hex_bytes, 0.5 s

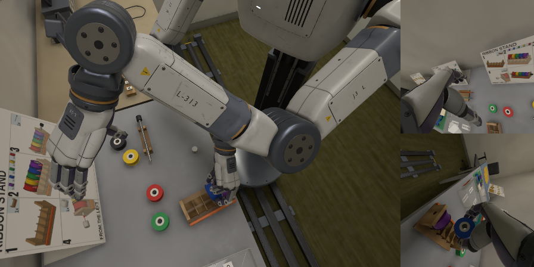R 19 700 184, -48 84 -25, 46 0 -89, 50, tips 15 13 124, 24 78 125, 7 78 126, -10 42 56, -22 42 51. L -197 377 158, 0 100 0, 65 0 76, 96, tips 15 12 123, 21 -106 124, 4 -106 125, -13 -107 122, -28 -104 102. Base. Camera 814, -3 88 47, 100 4 0

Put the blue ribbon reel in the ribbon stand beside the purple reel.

8ED80D9377F873C805A1D800800800800800800800800800800800800800800800800800800800800800000800800800800800800800800800800800800800800800800800800
